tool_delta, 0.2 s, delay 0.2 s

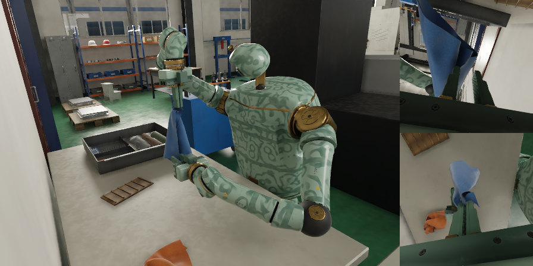R -89 198 912, -1 100 0, 75 1 67, 2. L -104 388 866, -52 -2 85, -85 0 -52, 24. Base. Camera 570, -2 32 95, 100 7 0

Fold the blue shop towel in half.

R500500500500500500498 B500500500
